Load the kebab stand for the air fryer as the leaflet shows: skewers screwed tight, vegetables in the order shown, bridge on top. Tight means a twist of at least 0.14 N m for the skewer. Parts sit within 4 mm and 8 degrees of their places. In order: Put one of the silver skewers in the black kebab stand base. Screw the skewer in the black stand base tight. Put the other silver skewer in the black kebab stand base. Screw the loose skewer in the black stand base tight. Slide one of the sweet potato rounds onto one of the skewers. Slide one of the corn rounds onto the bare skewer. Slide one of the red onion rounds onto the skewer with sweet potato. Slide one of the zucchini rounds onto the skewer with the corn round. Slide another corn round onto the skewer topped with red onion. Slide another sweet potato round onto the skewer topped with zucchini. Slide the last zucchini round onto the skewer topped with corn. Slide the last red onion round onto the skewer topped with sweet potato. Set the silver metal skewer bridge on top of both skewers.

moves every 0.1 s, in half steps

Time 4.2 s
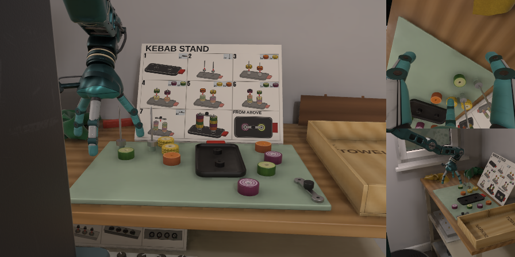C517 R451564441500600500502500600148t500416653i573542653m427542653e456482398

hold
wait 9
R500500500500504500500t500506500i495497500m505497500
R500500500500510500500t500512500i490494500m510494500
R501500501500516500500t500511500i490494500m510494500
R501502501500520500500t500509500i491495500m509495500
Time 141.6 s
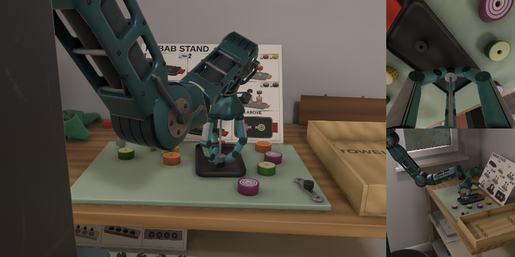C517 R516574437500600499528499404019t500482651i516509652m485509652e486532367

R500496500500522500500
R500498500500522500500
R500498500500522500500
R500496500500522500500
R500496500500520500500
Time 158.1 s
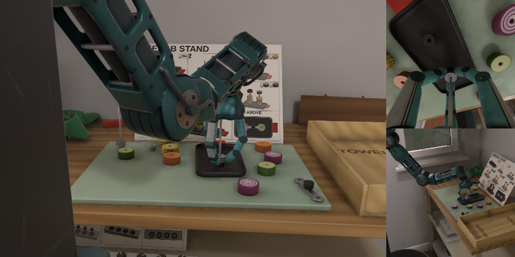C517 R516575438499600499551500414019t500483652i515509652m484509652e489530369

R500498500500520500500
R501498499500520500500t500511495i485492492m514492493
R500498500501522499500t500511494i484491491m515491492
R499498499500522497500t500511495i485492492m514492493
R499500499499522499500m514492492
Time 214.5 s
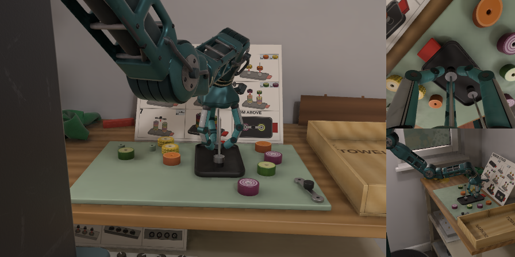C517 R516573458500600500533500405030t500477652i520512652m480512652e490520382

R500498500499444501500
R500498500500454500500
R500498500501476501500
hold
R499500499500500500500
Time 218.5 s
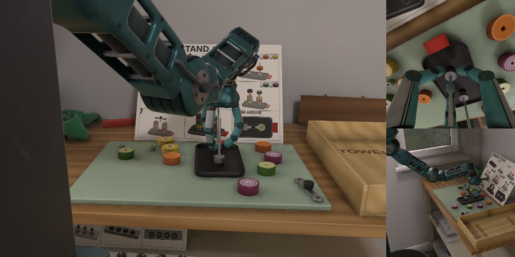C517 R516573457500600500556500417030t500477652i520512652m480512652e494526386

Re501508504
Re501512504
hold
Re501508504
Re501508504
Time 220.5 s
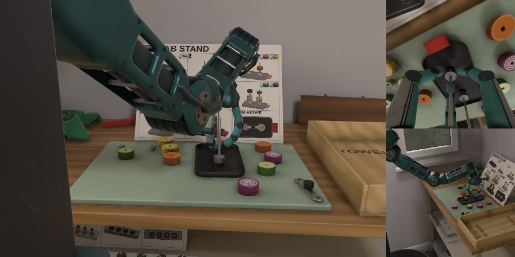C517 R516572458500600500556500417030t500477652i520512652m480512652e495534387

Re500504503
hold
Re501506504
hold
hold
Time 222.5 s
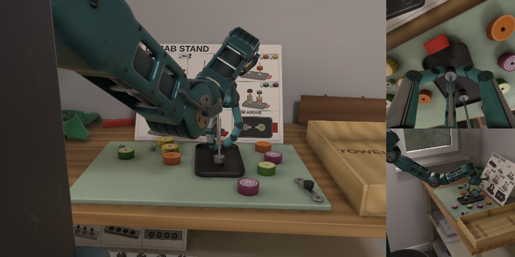C517 R516573457500600500558500418028t500477652i519511652m481511652e495535388

R500502500500450500500
R501500501500444500500
R501500501500444500500
R500500500499442501500
R500502500499442501500
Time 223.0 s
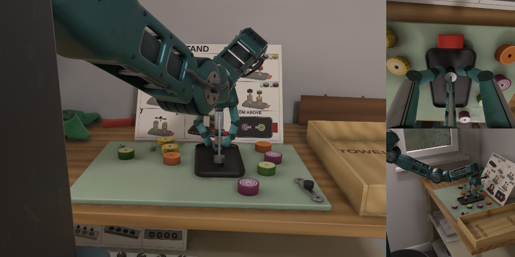C517 R516573458500600500589500454030t500477653i520511652m480512653e499525393

R500500500500444500500
R500500500500454500500
R499500501500474500500
hold
R500500500
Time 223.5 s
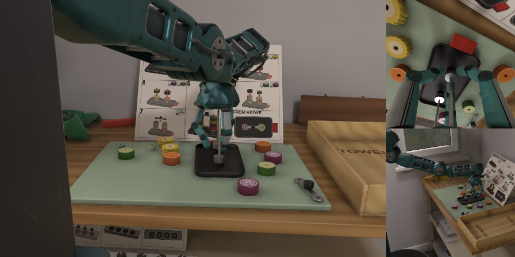C517 R516573458500600500599500484030t500477653i520511652m480512653e501514397

hold
Rt500506500i496498500m505497500
hold
Rt500506500i495497500m505497500
Rt500501500i495497500m501499499
Rt500504498i496498498m506497497
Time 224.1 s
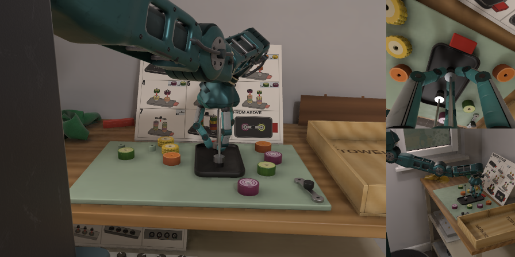C517 R516573458500600500599500484022t500481653i516509653m483510653e501514397

Rt500510495i489494494m514492493
Rt500514493i485491490m518490490
hold
Ri485492492
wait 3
R500498500500522500500
R500498500500544500500
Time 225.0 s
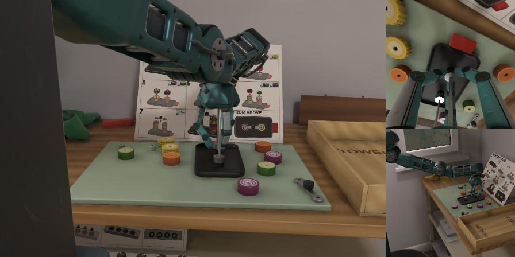C517 R516573458500600499598500479019t500482652i515509652m484509653e500516396

R499498499500554500500
R499498499500556500500
R500498500501556499500
R500498500501556499500m516490491
R500498500500554500500
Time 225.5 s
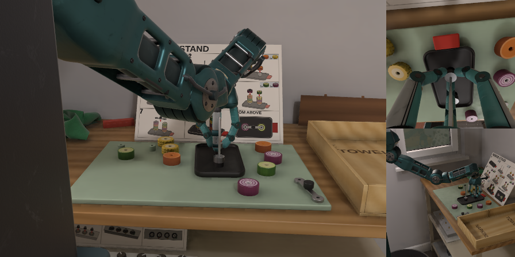C517 R516573458500600500576499435019t500482652i515509652m484509653e497530390

R500498500500554500500
R500498500500556500500
R499498499501556499500
R499498499501554499500
R499498499500554500500
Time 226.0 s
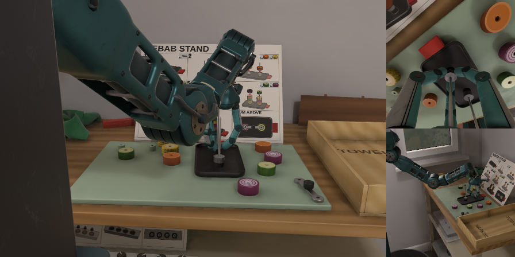C517 R516573457500600500537500407019t500482652i516509652m484509653e493538386

R499498499500554500500t500514493i483490490m518489489
R499500499500556500500t500513494i484491491m517489490
R499498499500556500500
R499498499500552500500
R499498499500532500500t500515493i482490489m519488489
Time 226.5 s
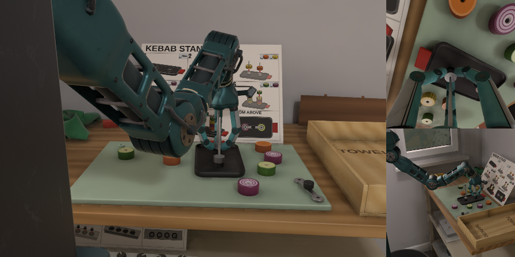C517 R516574457499600500489500401019t500482652i515509652m484509652e488542385

Rt500517492i480489488m521487488
R499498499499502499500t500515493i482490489m519488489
Rt500512495i485492492m516490492
hold
Rt500510495i488493493m513492493
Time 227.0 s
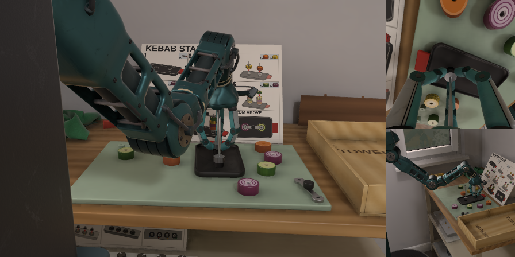C517 R516573457500600500484500401021t500481653i516509652m484509653e488542385

Rt500504498i496498498m505497498
Rt500500499i501500500m499500500
Rt500499500m499501500
Rt500499500i501501500m498501500
Rt500498500i502501500
Rt500497499i503502499m497501499
Ri502501499
Rt500499500i501501500
hold
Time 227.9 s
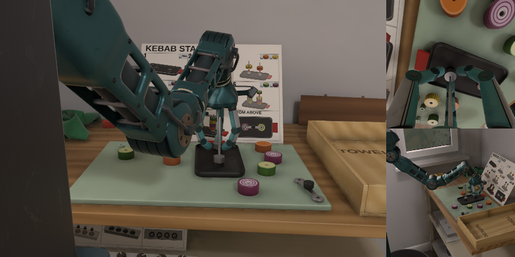C517 R516573457500600500484500401029t500477652i520511652m480512652e488542385

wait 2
R500500500500496500500
R500500500500470500500t500499500
R500500500500444500500
R501500501500430500500
R500500500501426501500
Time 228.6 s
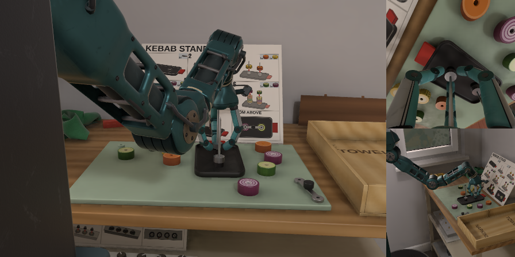C517 R516573457500600499516499401030t500476652i520511652m480512652e490540386

R500500500501426501500
R500500500500426500500
R500498500500428500500
R500498500500428500500
R500498500499426501500
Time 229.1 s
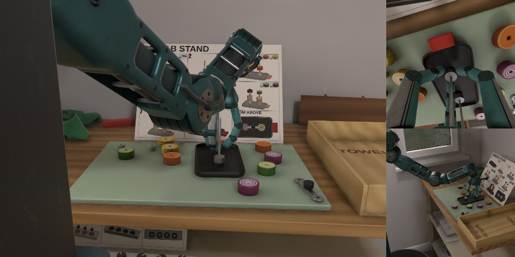C517 R516573457501600500573499431030t500476652i520511652m480512652e496532389

R503500500499426501500
R501500501500426500500
R500500500501432501500
R499498501501456501500
R500498500500482500500
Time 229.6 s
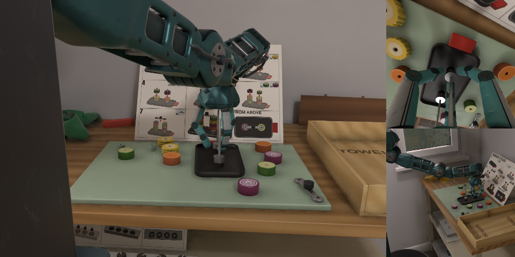C517 R516573458500600500598500482030t500476652i520511652m480512652e501516397

hold
hold
Rt500503500i498499500m502499500
Rt500505500i496498500m504498500
Rt500505500
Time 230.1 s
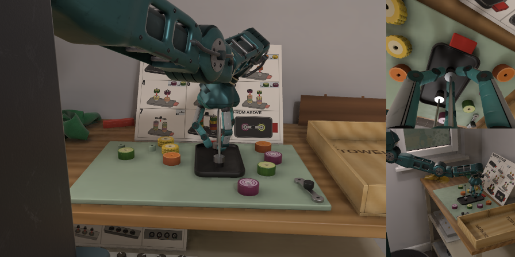C517 R516573458500600500599500484024t500480652i518510652m482510652e501515397

Rt500505500i496498500m504498500
Rt500500499i500500501m501499500
Rt500506497i492496496m508496496
Rt500513494i484491491m516491491
Rt500518491i478488486m521488487
Rt500516492
Ri480489488
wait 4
R500496500
hold
hold
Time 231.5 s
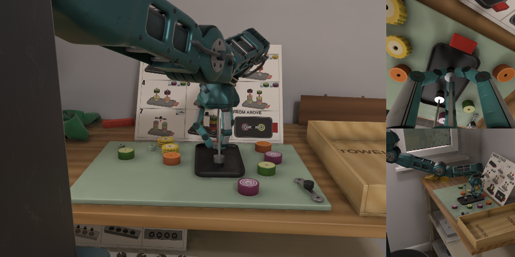C517 R516573458500600500599500484019t500483652i515509652m484509652e501515397

R501498499500522500500
R501498499500544500500
R500498497500556500500
R500498497500556500500
R499498499500556500500
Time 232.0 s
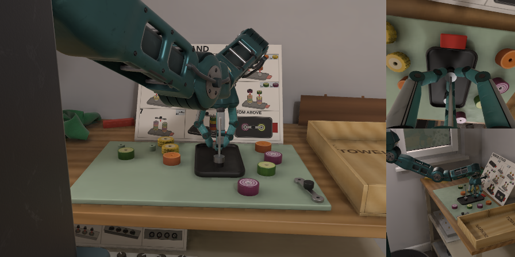C517 R516573458500600500587500451019t500482652i515509652m484509652e499526392

R499498499500554500500
R499496499500554500500
R500496500500554500500
R500498500501556499500
R499498499501556499500
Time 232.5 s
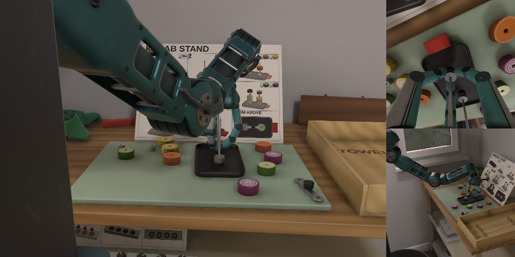C517 R516573458500600500554500416019t500483652i515509652m484509652e495535388

R499496499501556499500
R499496499500554500500
R499496499500554500500
R499496499500554500500
R499496499500556500500
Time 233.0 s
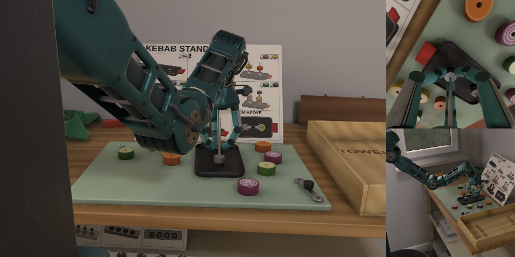C517 R516573457499600500508500400019t500482652i515509652m484509652e490541385

R499496499500552500500
R499496499499534499500
hold
hold
hold
Rt500508497i490494495m510494495
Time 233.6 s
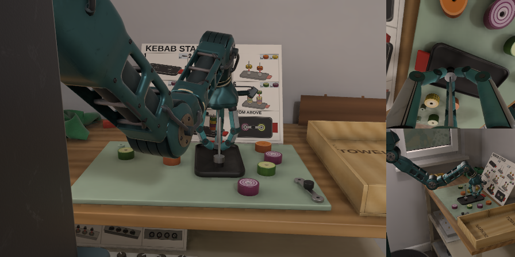C517 R516573457500600500483500401019t500482652i515509652m484509652e488542385

Rt500501500i499500500m501500500
Rt500499500i501500500m499500500
Rt500499499i501501499m499501499
Rt500498499i501501499m499501499
Rm498501500
R500500500
Rm499500500
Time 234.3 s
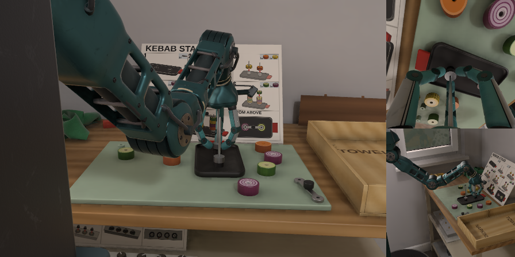C517 R516573457500600500484500401026t500479652i518510652m481511652e488542385

hold
hold
R499500501500484500500
R499500501500456500500
R500500500500436500500
R501500499500428500500
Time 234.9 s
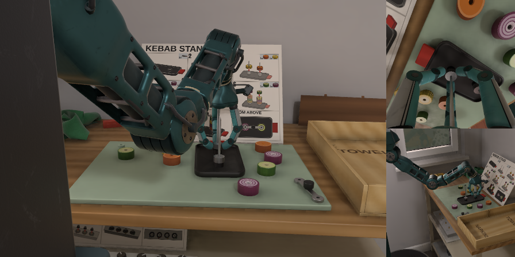C517 R515573457500600499509499400026t500479652i518511652m481511652e490541386

R503500500501426501500
R501500501501426501500i501500500
R500500500500426500500t500499501m499500501
R500500500500426500500i501501501
R500500500499428501500t500498501m499501501
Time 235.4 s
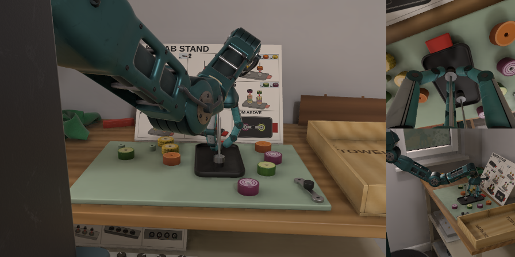C517 R516573458501600500569500427027t500478652i519511652m481511652e496533389

R500500500499428501500t500499500
R500498500500426500500
R501498501500426500500
R501498501500442500500
R500498500500470500500
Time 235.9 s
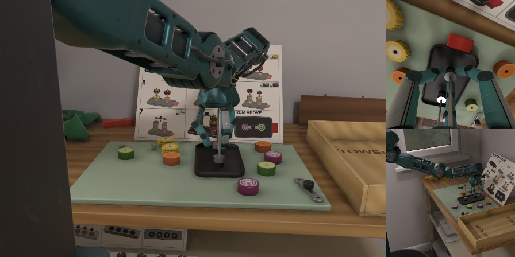C517 R516573458501600500598499480029t500477652i520511653m480511653e500516397

hold
hold
R500500500
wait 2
R500502500
hold
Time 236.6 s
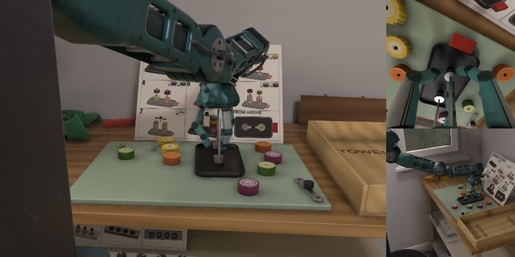C517 R516573458501600500599499484029t500477652i520511653m480511653e500515397

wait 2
Rt500505500i495497500m505497500
hold
Rt500505500i495497500m505497500
Rt500501500i498499499m502499499
Rt500507497i490494495m510494495
Rt500513493i483490489m518490489
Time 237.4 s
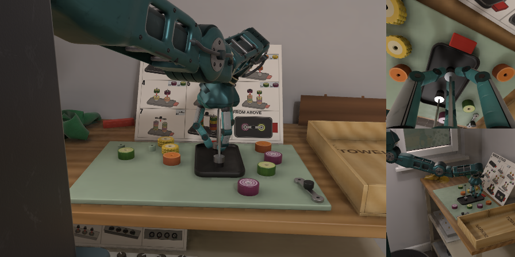C517 R516573458501600500599499484021t500481653i516509653m484509653e500515397

Rt500518491i478487486m522487486
Rt500517491
Rt500516492
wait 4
R500496500
hold
hold
R500496500500522500500
R500496500501544501500
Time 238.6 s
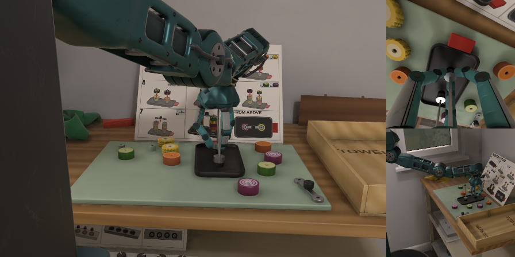C517 R516573458500600499597499474019t500482652i515509652m484509652e500517396

R499496499501554501500
R499496499500554500500
R499496499500556500500
R497496500501556499500
R497496500501556499500
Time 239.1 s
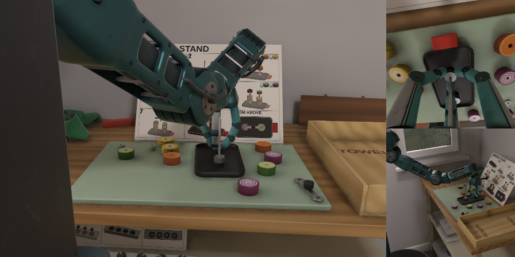C517 R516573458500600500573500432019t500482652i515509652m484509652e497531390

R499496501500554500500
R499496501500554500500
R499496501500554500500
R499496501501556499500
R499496501501556499500
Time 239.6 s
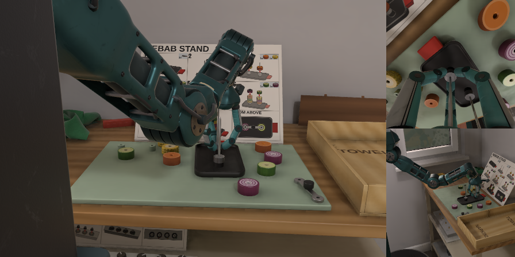C517 R516574457500600500532500405019t500482652i515509652m484509652e493538386

R500496500501554499500
R499496499500554500500
R499496499500554500500
R499496501500552500500
R499496501500534500500
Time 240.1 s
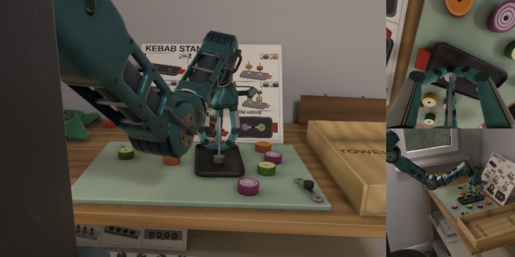C517 R516574457499600500486500401019t500482652i515509652m484509652e488542385

hold
R499496501500502497500
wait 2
Rt500512494i484491491m516490491
R500496500t500504498i494497497m506497497
Rt500499500i501500500m499500500
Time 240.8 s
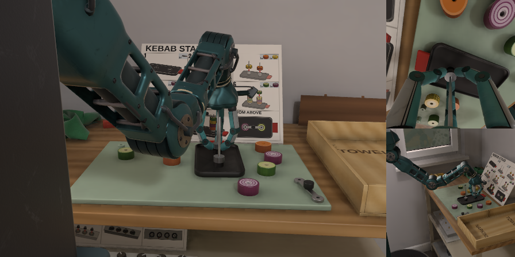C517 R516573457500600500483500401020t500482652i516509652m484509652e487543385

Rt500499500
Rt500498500i501501500m499501500
Rt500498500i501501500m499501500
Rt500498499i502501499m498501499
Rt500499499
Rt500499500
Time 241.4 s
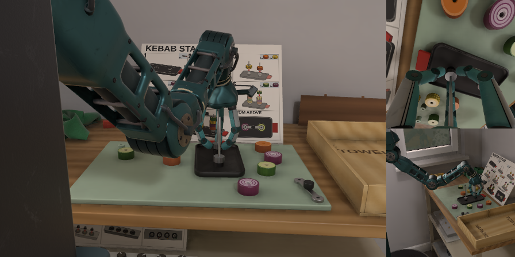C517 R516573458500600500484500401028t500478652i519511652m480511652e487542385

Rt500499501i501501500m499501500
Rt500499501
hold
R499500499499496501500t500499500
R499500499499470501500
R500500500500444500500
R501500501500430500500
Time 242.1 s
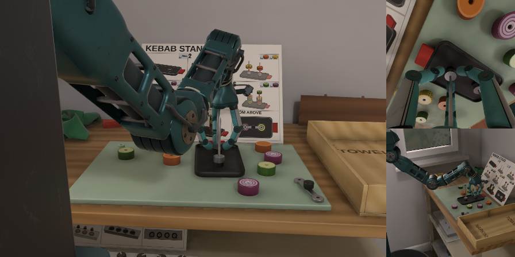C517 R516573457500600500509500400029t500477652i520511652m480512652e489541385

R500500500500426500500
R500500500501426501500
R499500499501426501500
R501498499500428500500
R500500500500426500500
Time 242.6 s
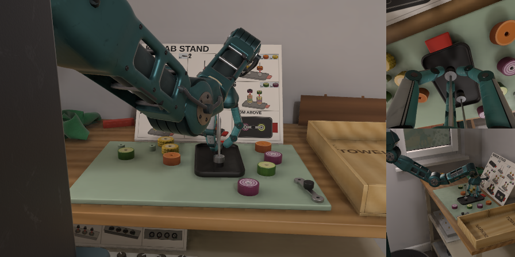C517 R516573457501600500568499427029t500477652i520511652m480512652e495534388

R500500500499426501500
R501500501499426501500
R501498501500428500500
R501498501500432500500
R500498500500456500500
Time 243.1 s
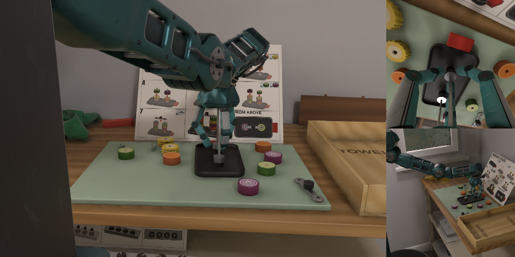C517 R516573458500600500598500481029t500477652i520511652m480512652e500518396

R500498500500482500500
R499502499
hold
hold
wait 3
R500502500
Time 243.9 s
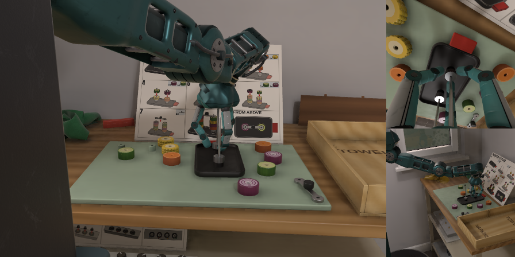C517 R516573458500600500599500484029t500477652i520511652m480512652e500515397

hold
hold
hold
Rt500504500i497498500m503498500
hold
Rt500504500m503498500
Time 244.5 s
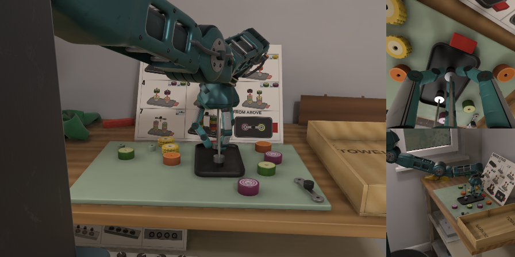C517 R516573458500600500599500484025t500479652i518510652m482510652e500515397

Rt500504500i497498500m504498500
Rt500499500i501500500
Rt500503499i497498499m503498499
Rt500509496i489493494m510494494
Rt500513494i484491492m514492492
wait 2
R500498500500522500500
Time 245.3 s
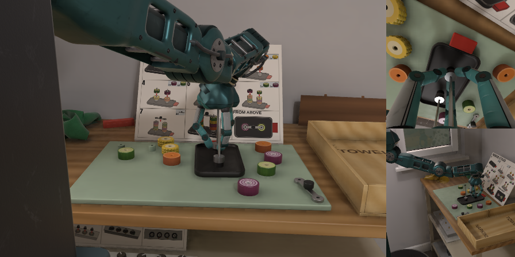C517 R516574458500600500598499483019t500482652i516509652m485509652e500515397

R500498500500544500500
R500498500501554501500
R500498500501556501500
R500498500500556500500
R500498500500556500500
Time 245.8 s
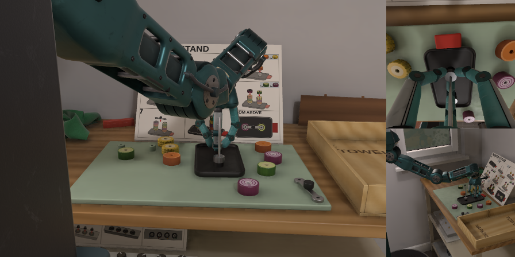C517 R516574458500600499579500439019t500482652i516509652m485509652e498528391

R500498500500554500500
R499498499501554499500
R499498499501554499500
R500498500500556500500
R500498500500556500500
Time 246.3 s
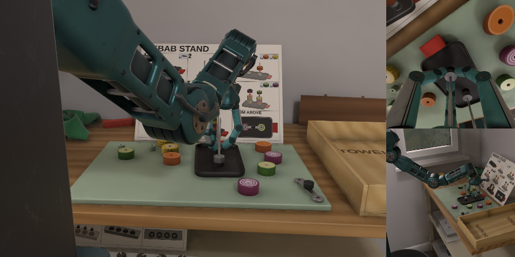C517 R516574457499600500541500409019t500482652i516509652m485509652e494537387

R499498499500554500500m514492492
R499498499500554500500
R500498500500554500500
R500498500499554499500
R500498500499552499500
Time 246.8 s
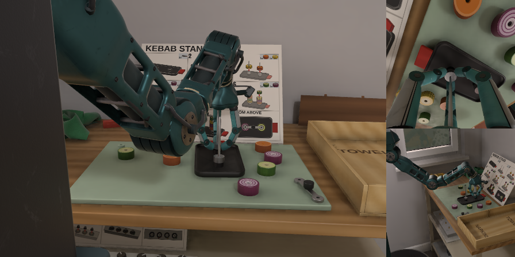C517 R516574457500600500494500400019t500482652i516509652m485509652e489542385

R500498500501534499500
hold
R500498500500502500500
hold
hold
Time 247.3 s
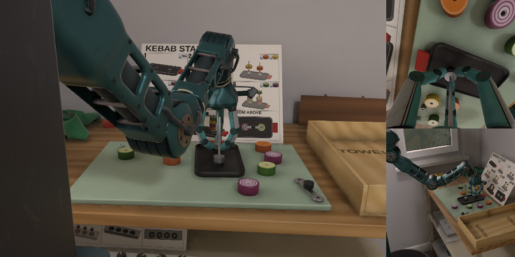C517 R516574457500600500484500401019t500482652i516509652m485509652e488542385

Rt500512495i486491492m514491492
hold
hold
R500498497
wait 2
Rt500509496i489493494m511493494
Rt500503498i496498498m504498498
Rt500499500i501500500m499500500
R500498500t500499500i501501500m499501500
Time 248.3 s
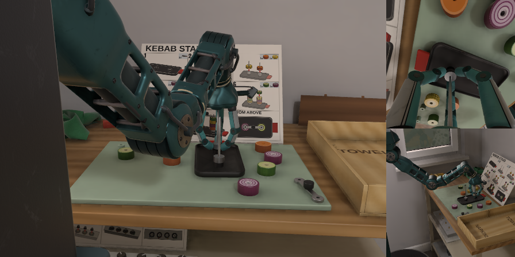C517 R516573457500600500484500401022t500480652i517510652m483510652e488543385

R500498500t500499500i501501500m499501500
Rt500498500i502501500m498501500
hold
hold
R500500500500496500500t500499500m499501500
R500500500500470500500
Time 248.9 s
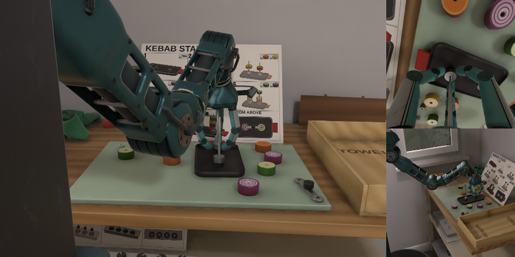C517 R516573457500600500486500401027t500478653i519511652m481511652e488542385

R500500500500444500500t500499500i501501500m499501500
R500500500500430500500
R500500500500426500500
R500498500500426500500
R500498500500426500500
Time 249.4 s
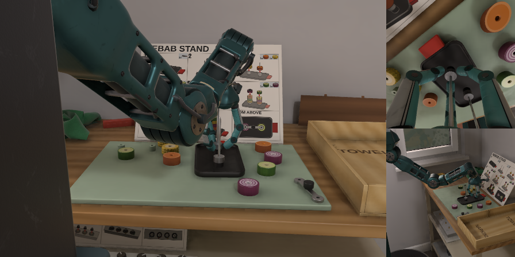C517 R516573457501600500547499412029t500477653i520512652m480511652e493538387

R500500500500428500500
R500500500500428503500
R500500500500426503500
R503498500500426500500
R501500499500426500500
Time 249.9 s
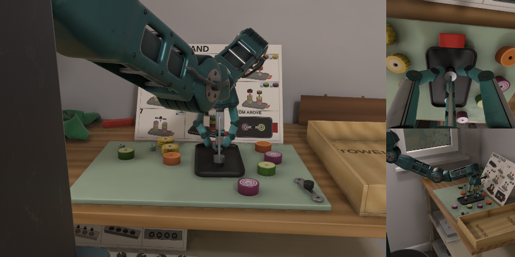C517 R516573457500600500591500458029t500477653i520512652m480511652e499526392

R500498500500432500500
R499498501500456500500
R500498500500482500500
hold
R500500500
Rt500503500i498499500m502499500
